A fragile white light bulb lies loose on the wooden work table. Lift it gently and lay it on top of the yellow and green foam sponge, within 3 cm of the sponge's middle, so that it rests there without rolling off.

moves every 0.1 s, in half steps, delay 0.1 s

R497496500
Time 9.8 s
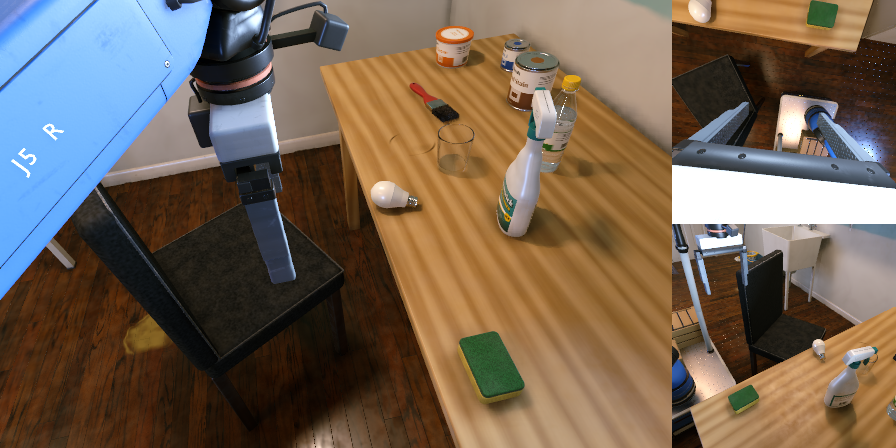C546 R477583331500600500518500402128

R497498503
R501502506
R504506514500502500500
R509510523500504500497
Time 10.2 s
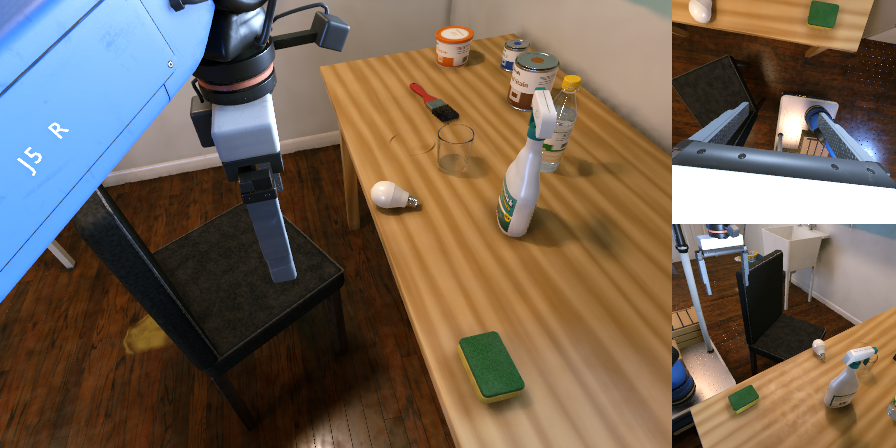C546 R477583332500600500518500402128

R512516533500504500500
R516520540500504500500
R518524547500506500500
R522526555501508498496
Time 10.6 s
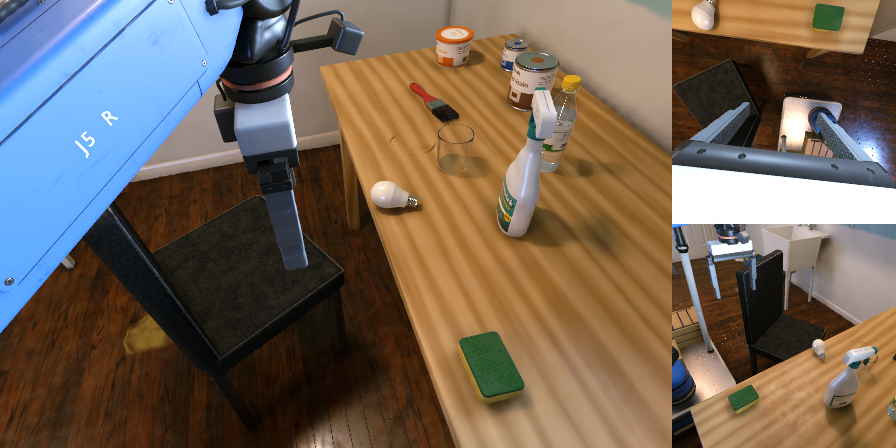C546 R481588341500600500514500401125

R525530560501508498500
R527534564500508500500
R530538570500508500500
R532542574501510498495
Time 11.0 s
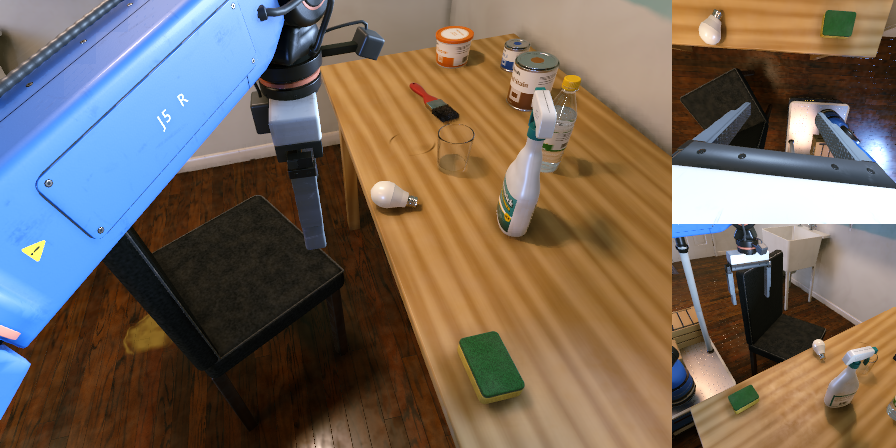C546 R487596354500600500508500400121

R532542577501510498500
R531544578500510500500
R534544578500510500500
R535544576501510498495
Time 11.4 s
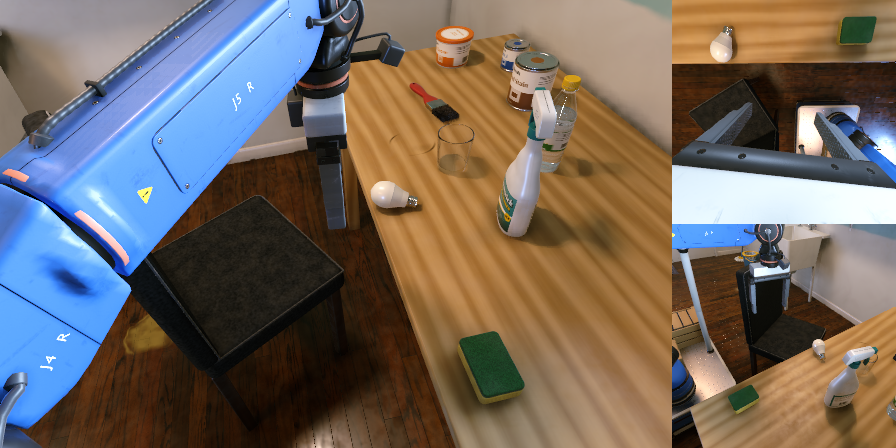C546 R493604368500600499501499400116

R537542578501510498500
R534544578501510498500
R534542578503510500500
R532538577503510500496
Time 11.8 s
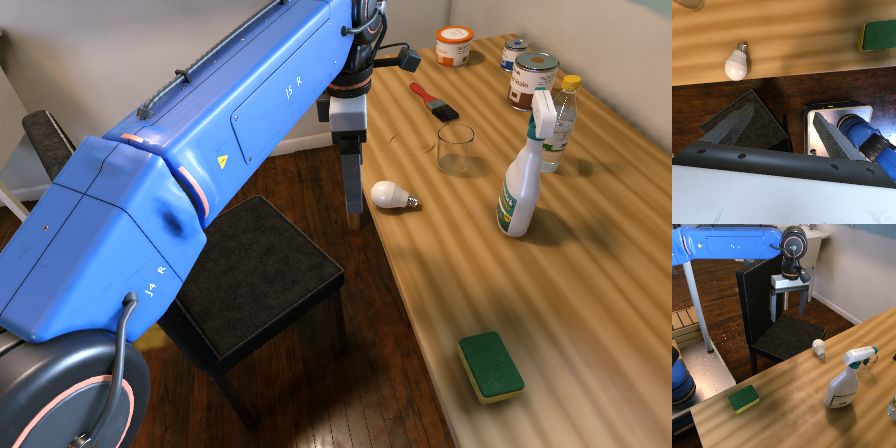C546 R501615387500600500493500400111

R534538572501510498500
R532538571501510498500
R530534564500508500500
R528530560500508500497
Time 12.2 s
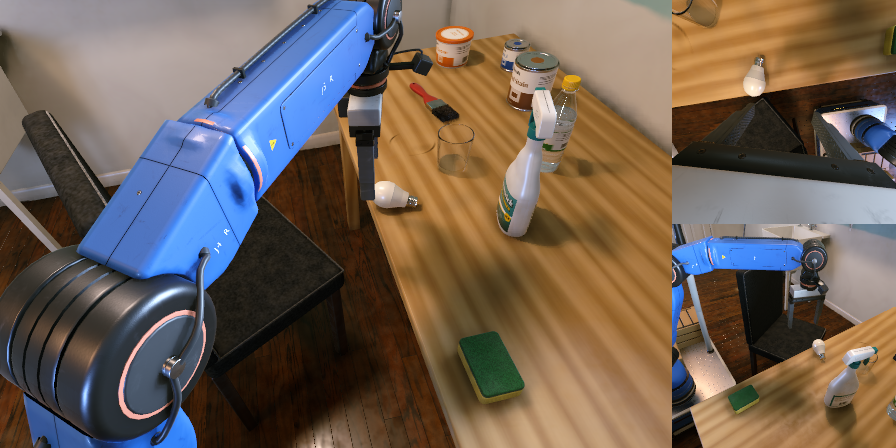C546 R508623402500600499486499401107

R525526555501508498500
R521522549503506500500
R518518541503504500500
R516514534501504498500
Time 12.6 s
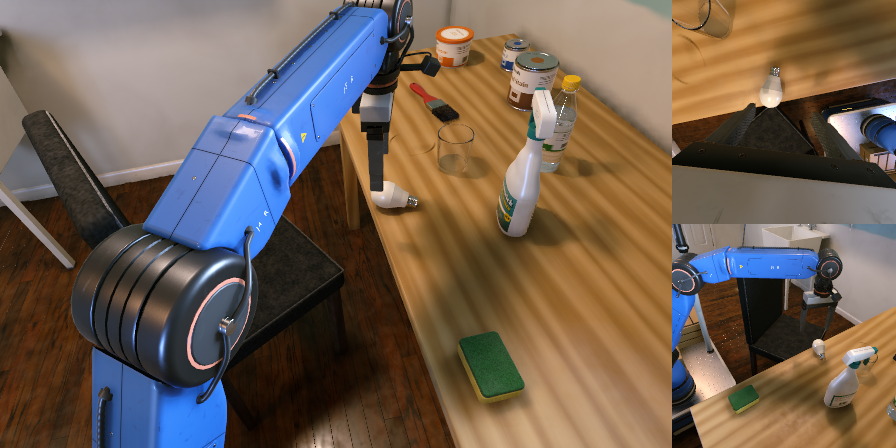C546 R513629412500600500482500402104

R508508525501504498500
R506506515500502500503
R502500507
hold
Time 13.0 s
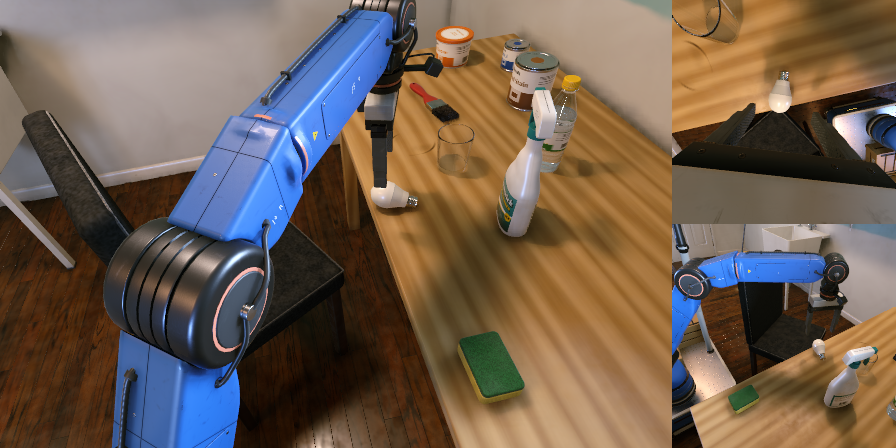C546 R515631416500600500480500402104

hold
R500496497500502500495
hold
hold
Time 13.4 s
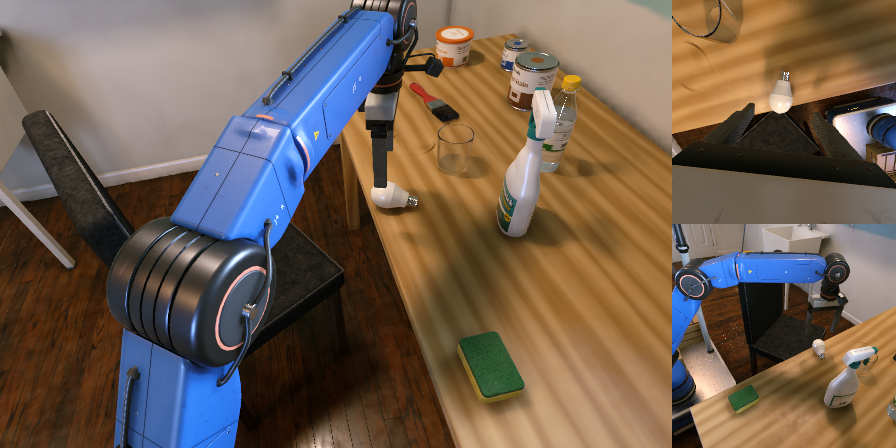C546 R515632417500600499479499402107

R498494499501500498506
hold
hold
hold
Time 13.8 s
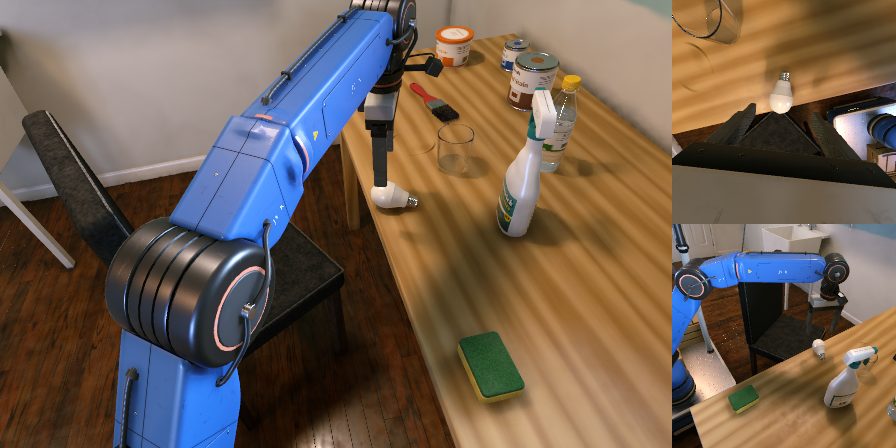C546 R515631417501600500479500402103

hold
hold
R497492495
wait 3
R498498499500500500503
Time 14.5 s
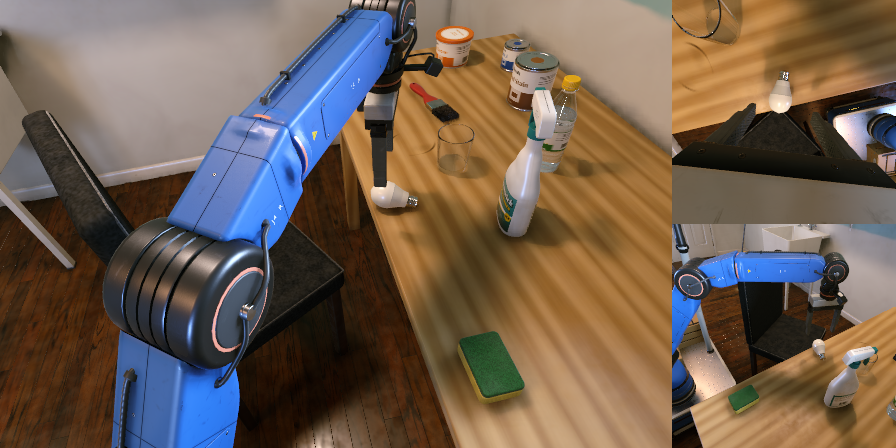C546 R515631416501600500479500402103

R498502499500500500497
R498510499
R501514498
R500520500500500500508
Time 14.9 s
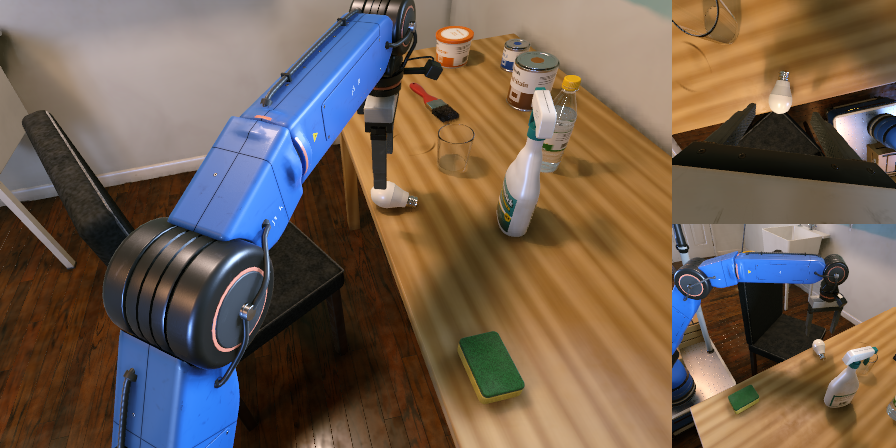C546 R515634416501600500479500402100

R500526500502500501497
R500532500
R501534498
R497536500
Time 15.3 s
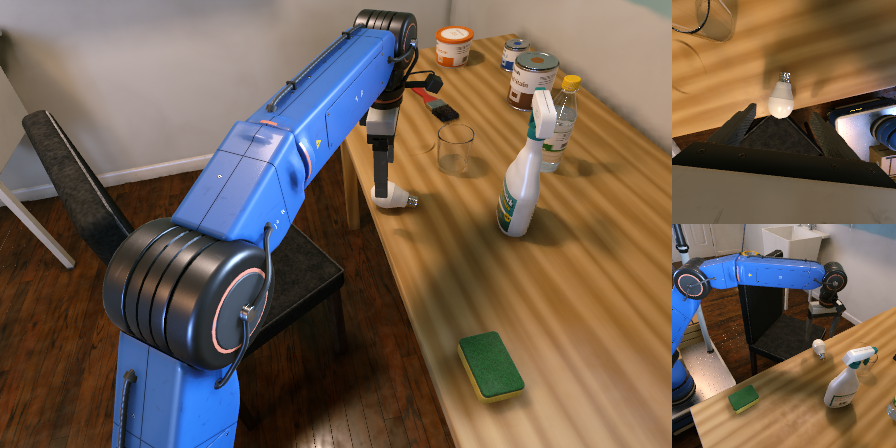C546 R515641417500600500479500402097

R499536502500502500497
R500536503
R500534503500500500497
R499532502
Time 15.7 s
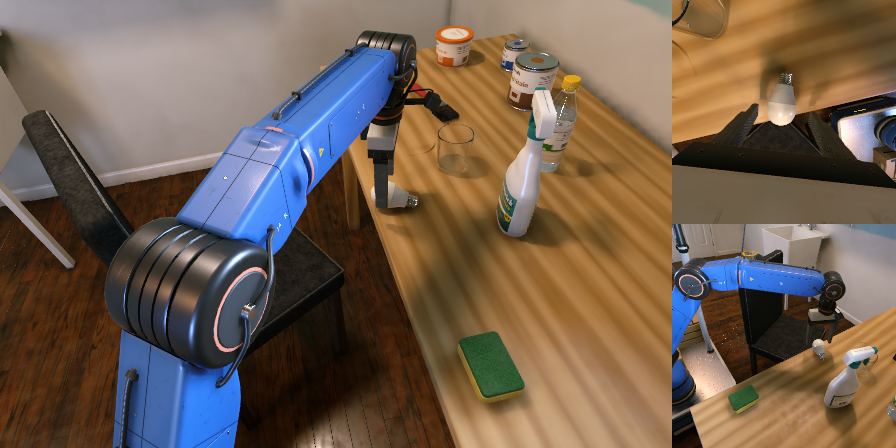C546 R515648418500600500478500402091

R500528500500500500497
R501524498
R500520500500500500497
R500514500
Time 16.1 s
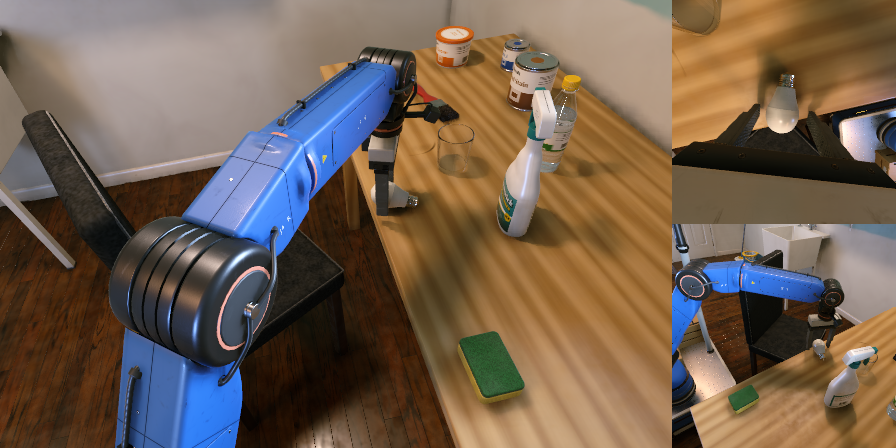C546 R516655418500600499479499402085

R500508500500500500497
hold
R498496499501502498497
hold
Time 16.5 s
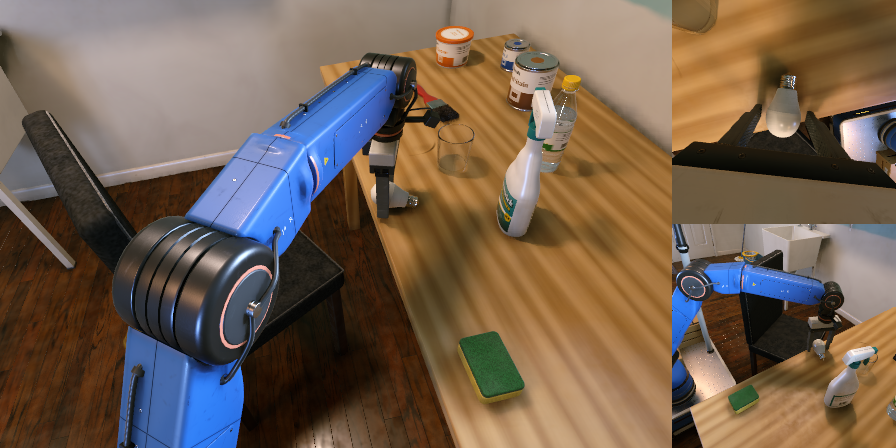C546 R516657418500600499478499402079

R498494499500500500500
R498496499
hold
R500496497500500500497
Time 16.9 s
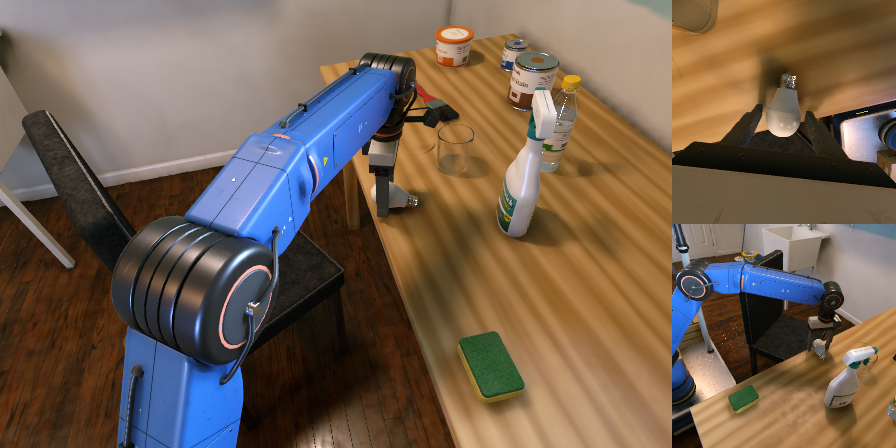C546 R516657418500600499478499402079

R500496497500500500496
R498496499500500500497
hold
R498496499501500498497
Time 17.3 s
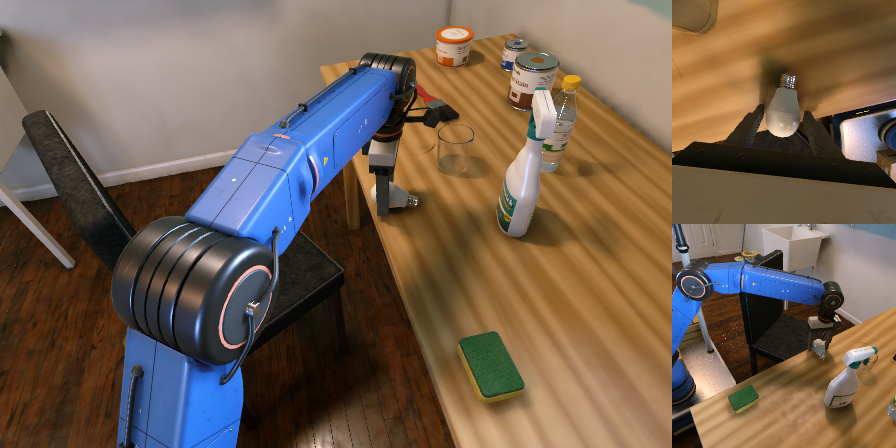C546 R516657418500600499478499402073

hold
R500494497500500500497
hold
R498496499500500500497
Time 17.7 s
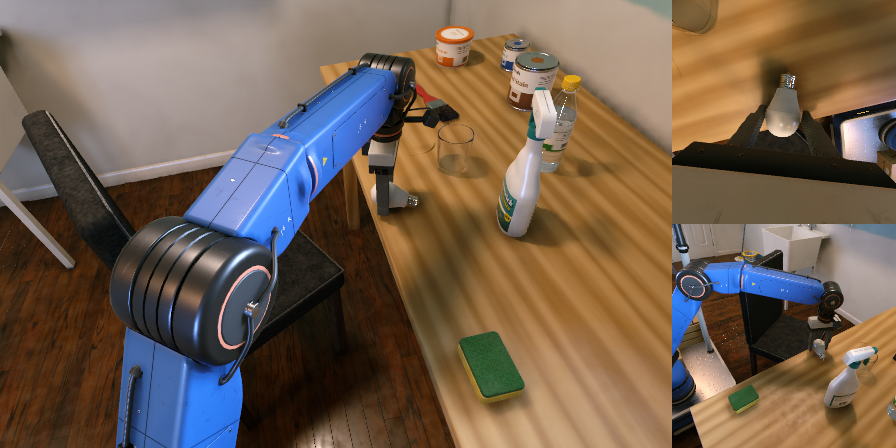C546 R516657418500600499478499402067

hold
R498496499500500500497
hold
R498496499500500500497
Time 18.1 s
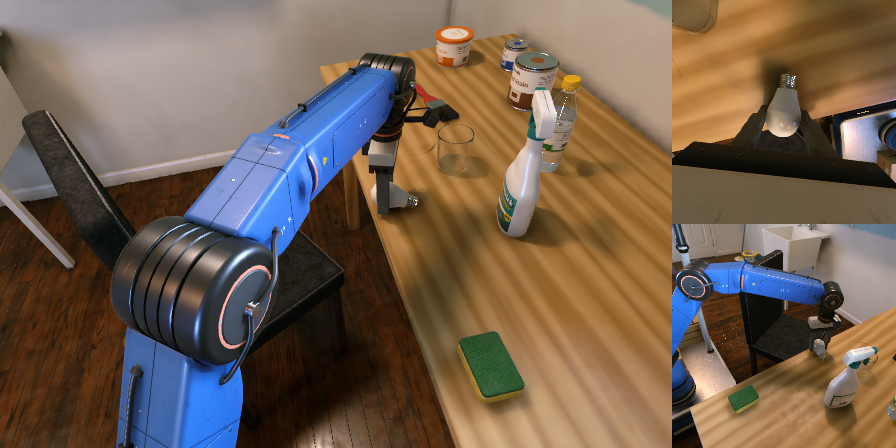C546 R516657418500600499478499402061

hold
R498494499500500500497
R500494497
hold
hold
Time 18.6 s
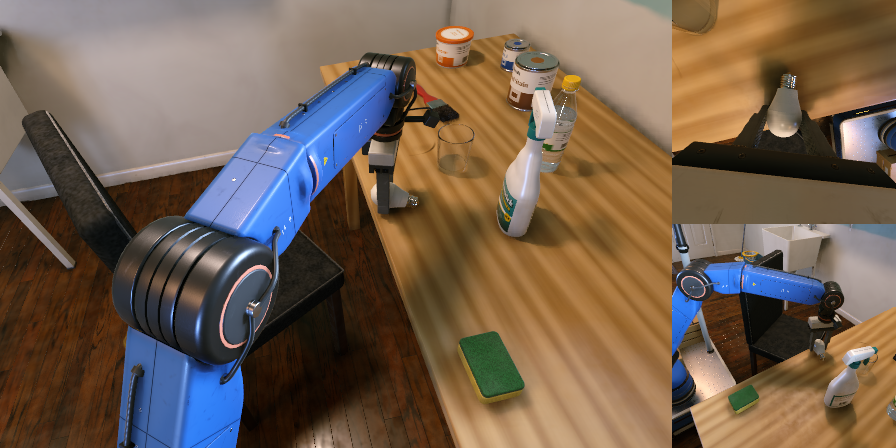C546 R516657418500600499478499402057

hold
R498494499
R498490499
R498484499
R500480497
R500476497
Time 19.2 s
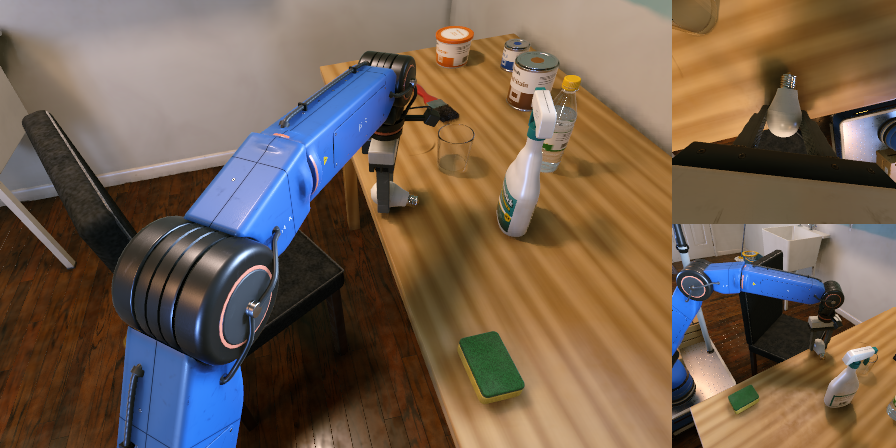C546 R516656418500600499478499402057

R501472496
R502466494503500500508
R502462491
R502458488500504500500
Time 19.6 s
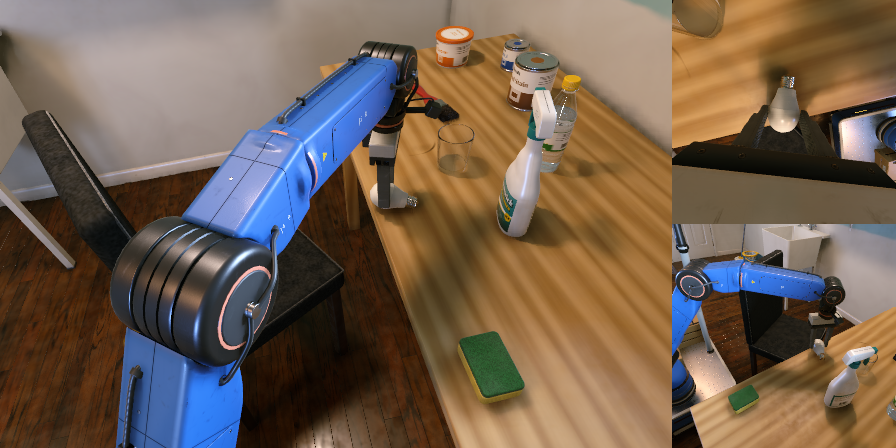C546 R516650417500600500478500402058

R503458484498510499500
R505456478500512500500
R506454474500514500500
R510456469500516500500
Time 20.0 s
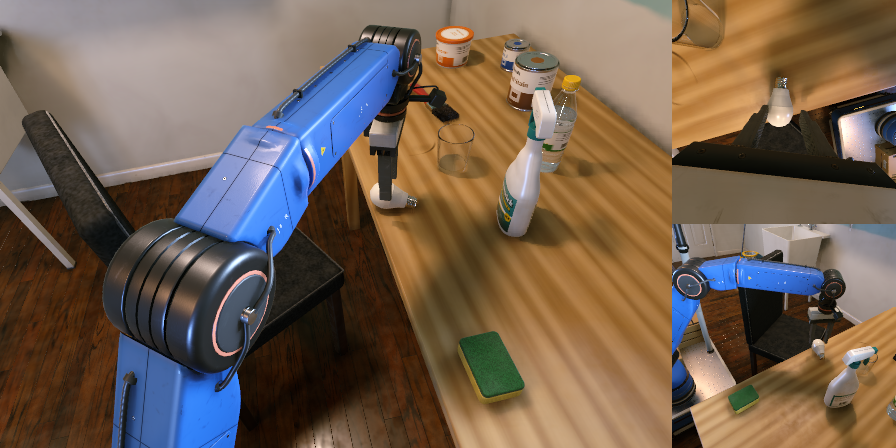C546 R517642414500600500472500404058

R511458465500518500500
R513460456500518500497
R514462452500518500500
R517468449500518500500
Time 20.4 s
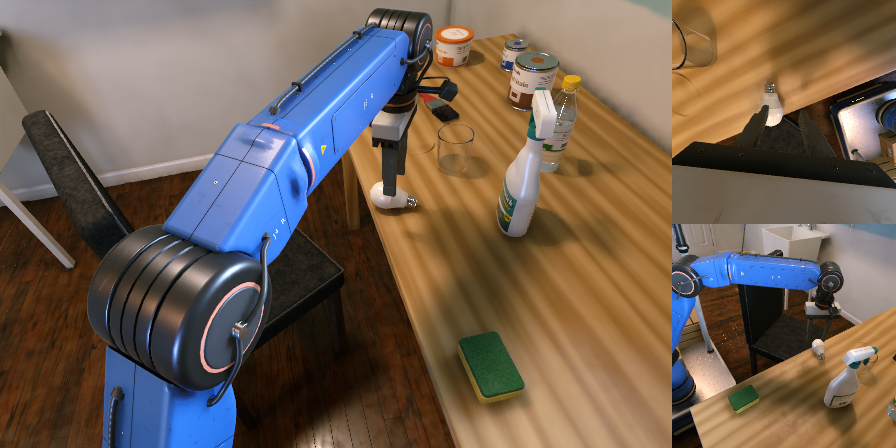C546 R520634407500600500460500408056

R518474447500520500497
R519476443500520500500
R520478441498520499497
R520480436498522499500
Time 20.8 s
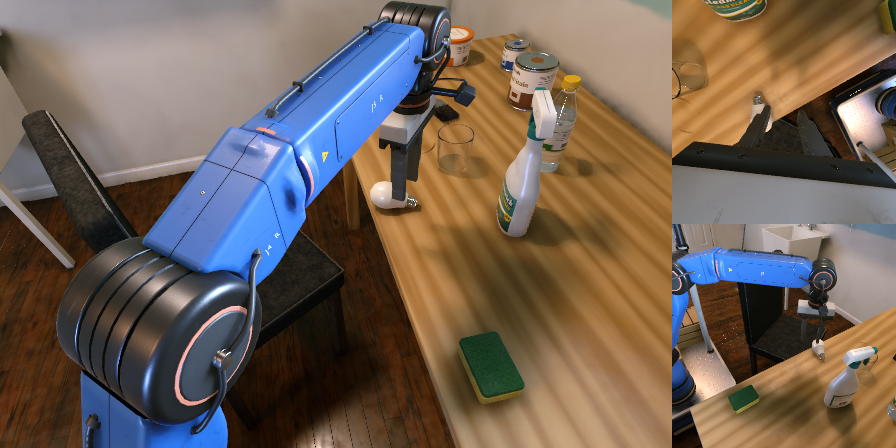C546 R524630396499600500447500415046

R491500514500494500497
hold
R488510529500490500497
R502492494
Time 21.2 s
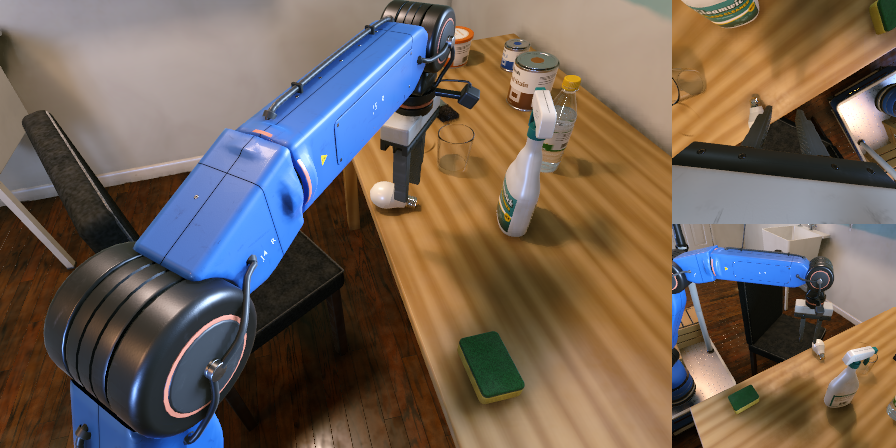C546 R524630396500600500448500415040

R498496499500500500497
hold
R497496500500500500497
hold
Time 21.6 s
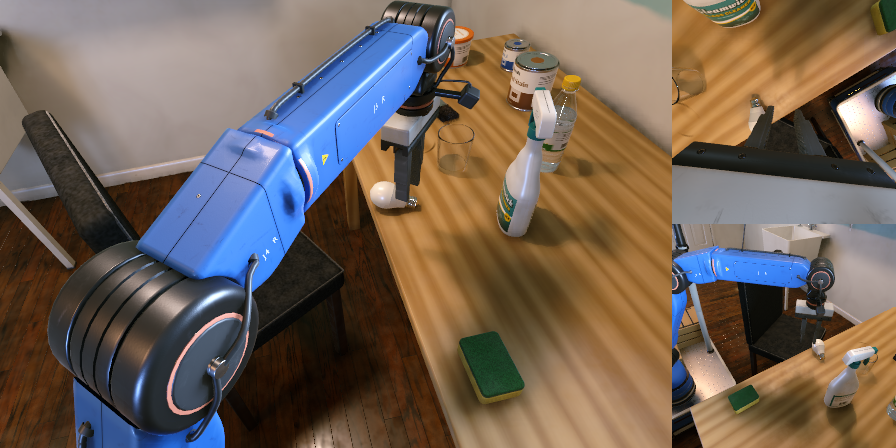C546 R524630396500600500448500415034

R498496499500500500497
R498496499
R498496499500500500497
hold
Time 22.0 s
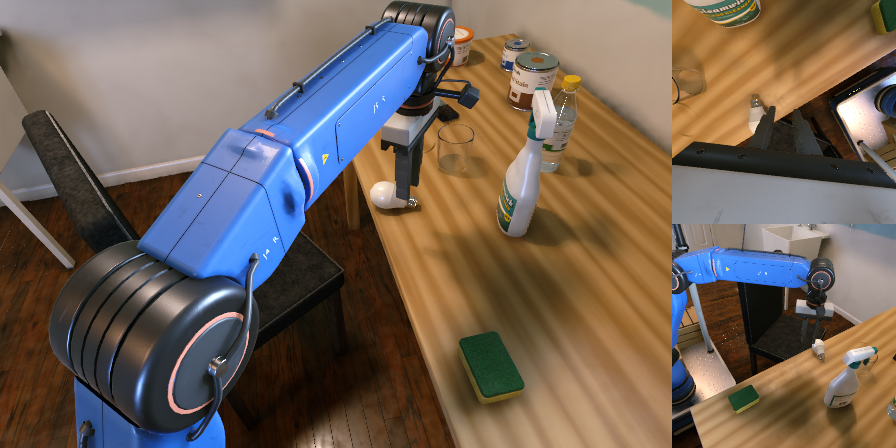C546 R524630396499600500448500415028

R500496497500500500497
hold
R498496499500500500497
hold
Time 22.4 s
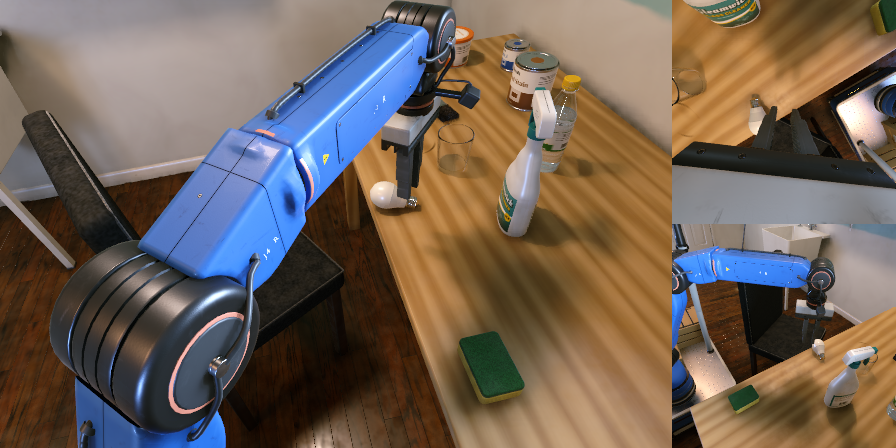C546 R524630396499600500448500415022

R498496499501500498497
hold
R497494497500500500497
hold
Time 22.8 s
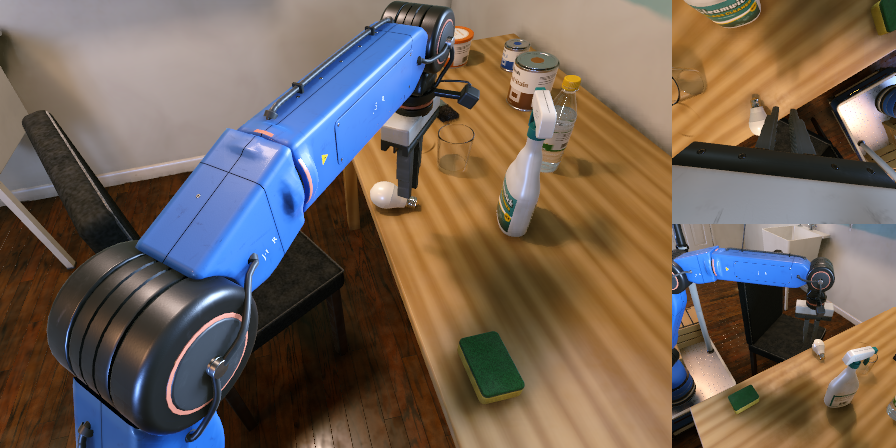C546 R524630396500600500448500415016

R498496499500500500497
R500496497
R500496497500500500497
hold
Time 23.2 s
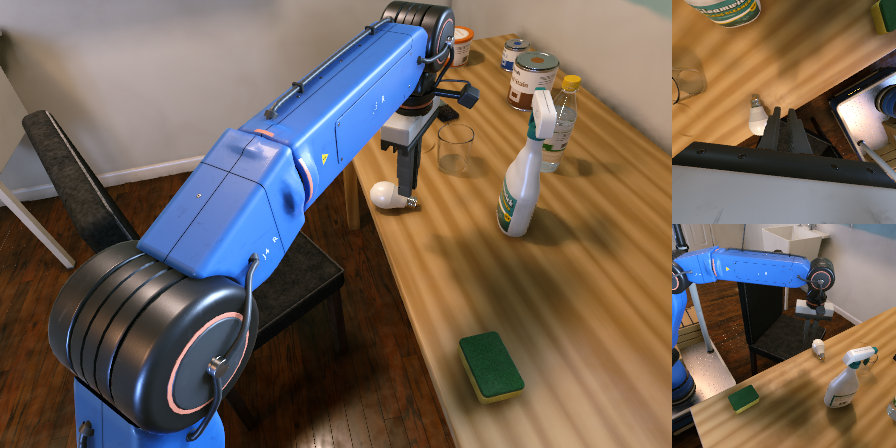C546 R524630396500600500448500415014

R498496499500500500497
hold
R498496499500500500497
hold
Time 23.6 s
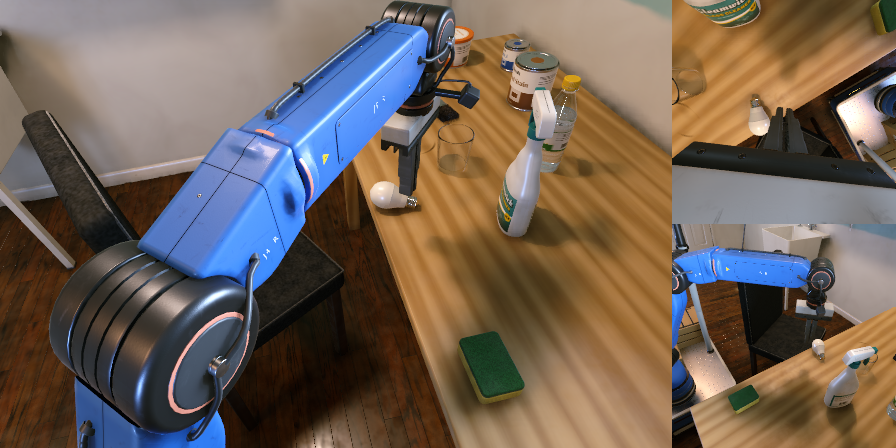C546 R524630396500600500448500415000

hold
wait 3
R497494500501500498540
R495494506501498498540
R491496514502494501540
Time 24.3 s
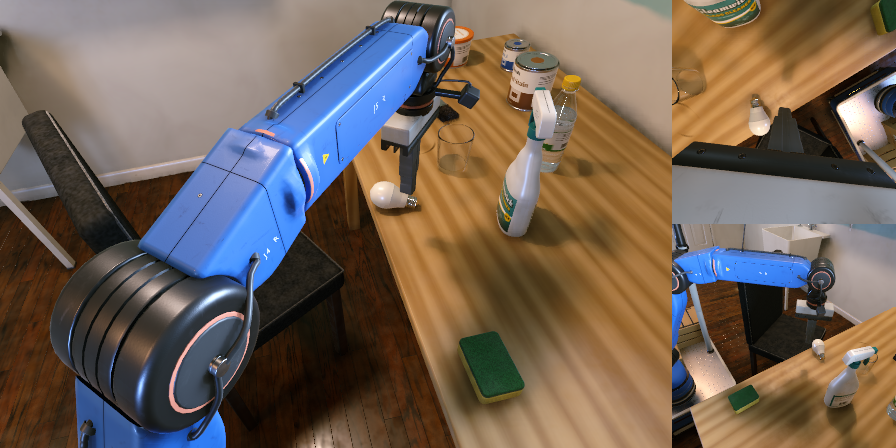C546 R524630396500600500448500415000

R491498521500492500540
R488498527500490500540
R484496531500488500540
R485500534500488500540
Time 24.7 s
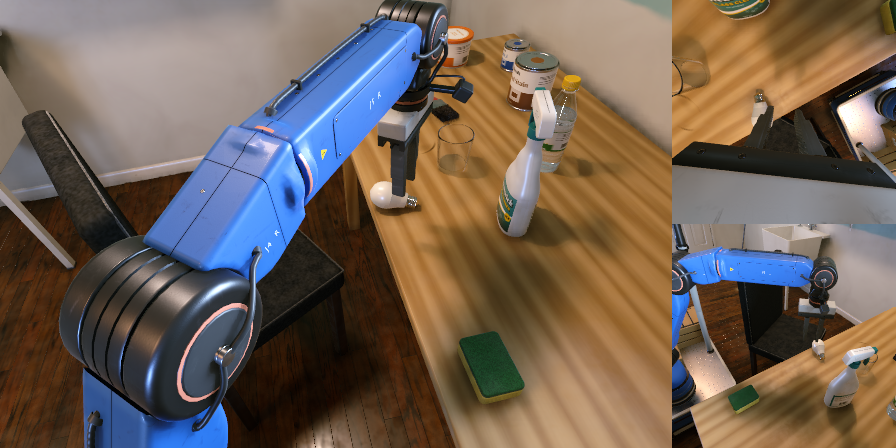C546 R522630401500600500453500412054

R483502536500486500500
R484504538500486500500
R482508537503486500500
R483512536503486500500
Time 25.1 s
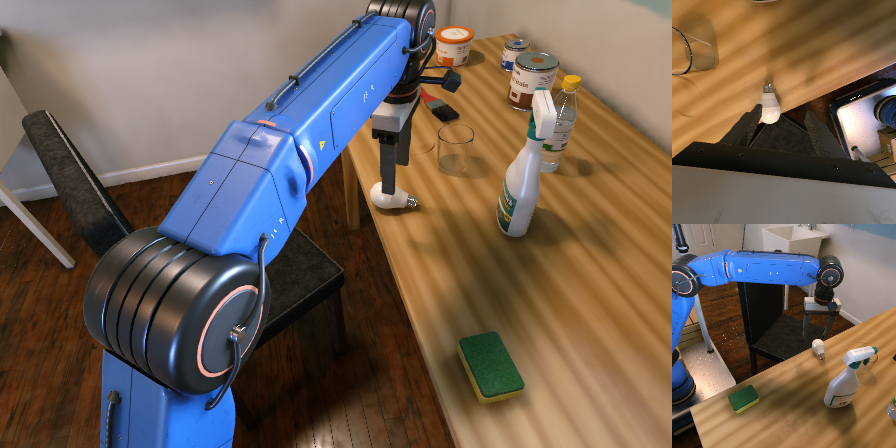C546 R519632410500600500462500407080

R484512531500486500500
R488518529500486500500
R488522524500488500500
R491520514501490498500
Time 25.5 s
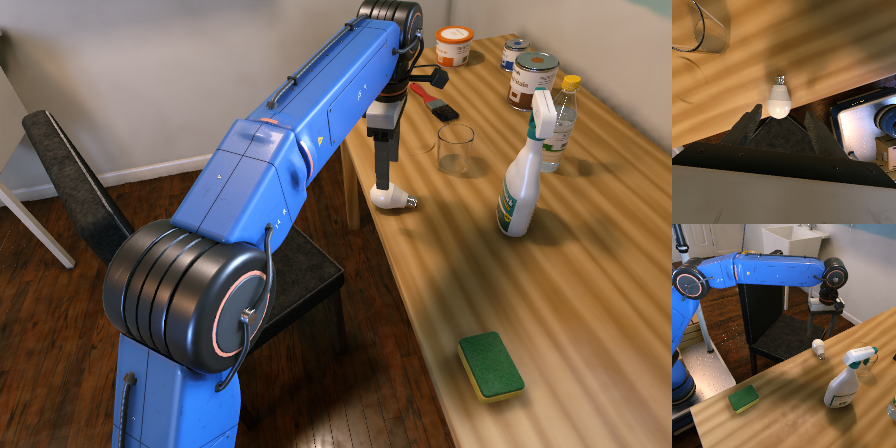C546 R516636416500600500472500404080

R495520509501492498500
R499512504502494501500
R499508502502496501500
hold
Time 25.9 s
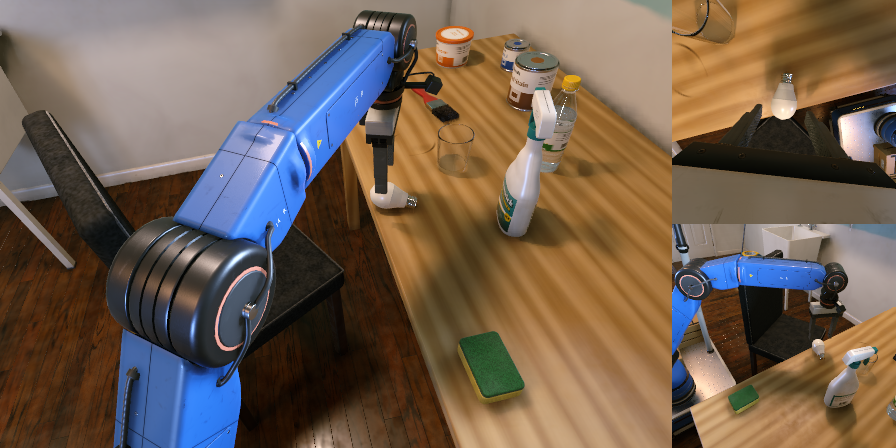C546 R515640418499600501477500403080

hold
hold
R500498497
R498502499
R497508497
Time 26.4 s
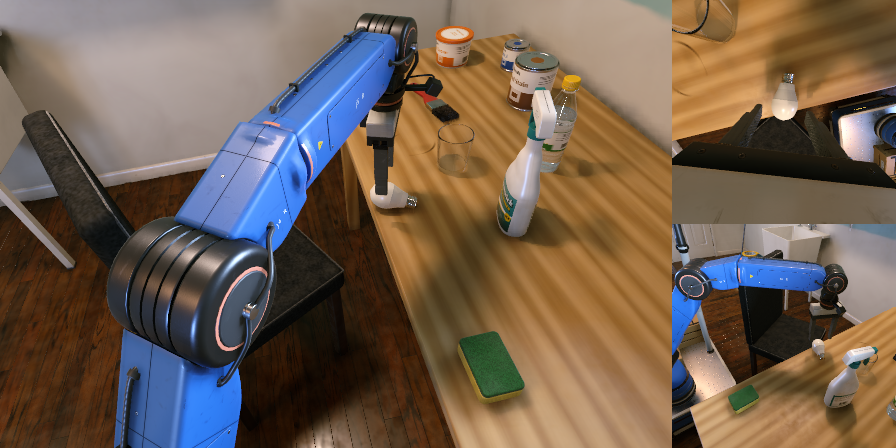C546 R515641418500600501477501403080

R497514497500498500503
R500516497
R501520498498500499497
R500524497
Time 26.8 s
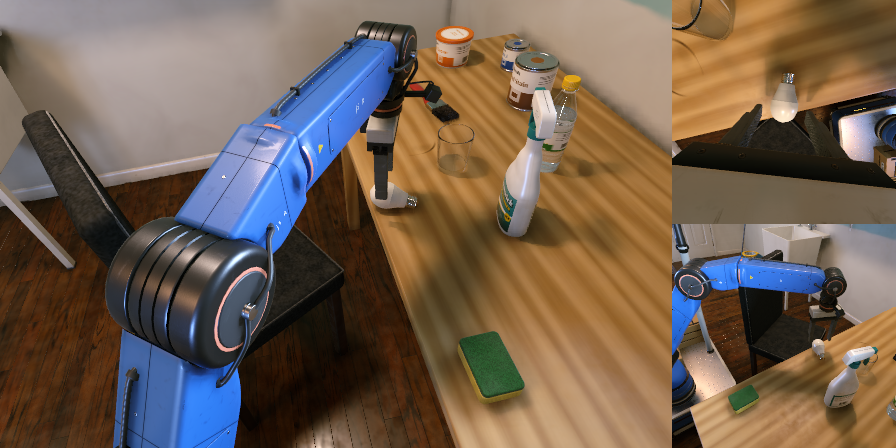C546 R515645418500600501478501402080

R497526497500500500500
R498526496500500500497
R500526497
R498524499500500500497
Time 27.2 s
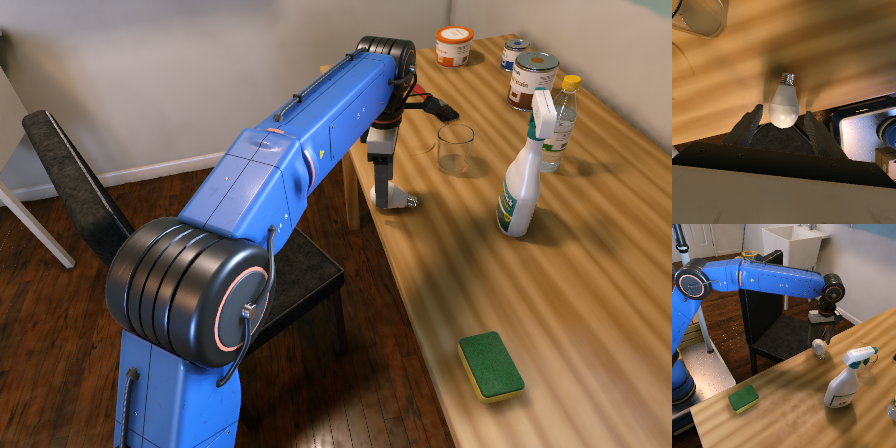C546 R515650418500600500478500402077

R497522497
R498518499
R498514499500498500497
R498510499
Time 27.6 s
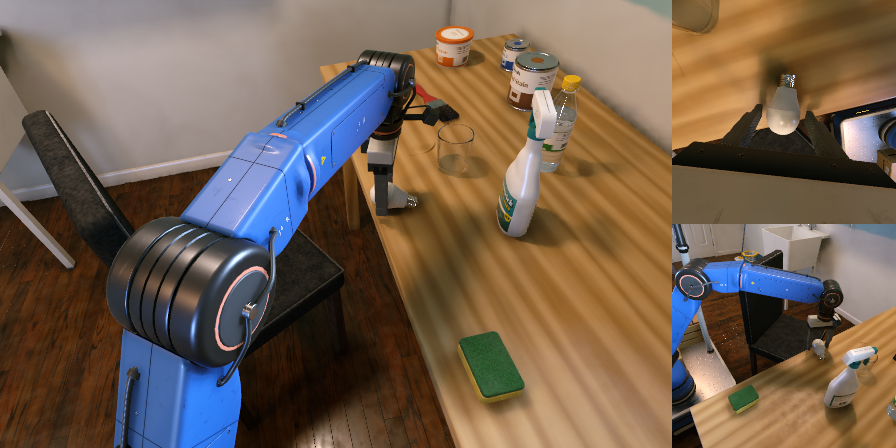C546 R515656418500600500478500402074

R498506499
hold
R500496497500502500497
hold
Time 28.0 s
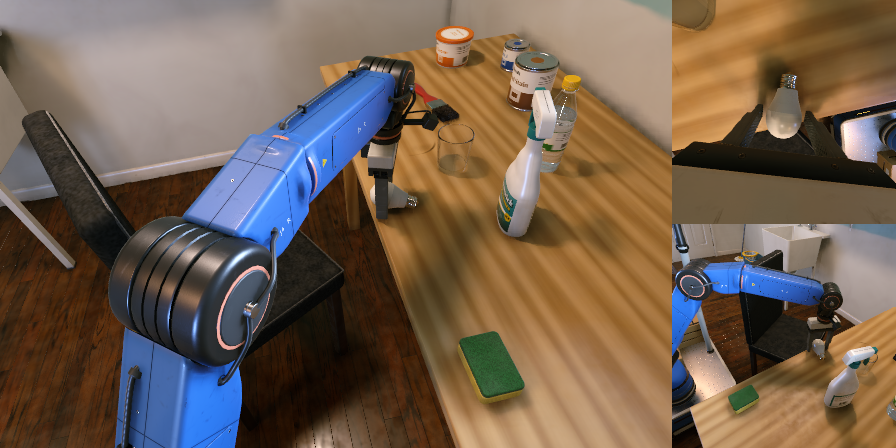C546 R515658418500600500479500402077

hold
R498496499
hold
hold
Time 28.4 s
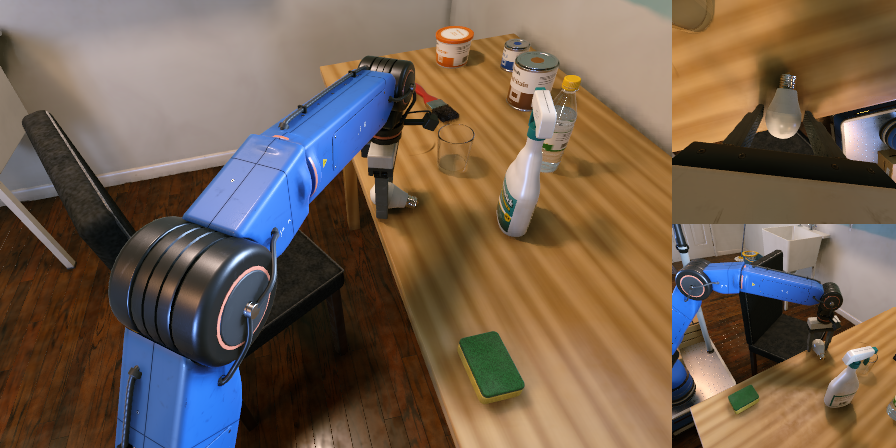C546 R515658418500600500478500402074

hold
R498496499501500498497
hold
R498494499500500500497
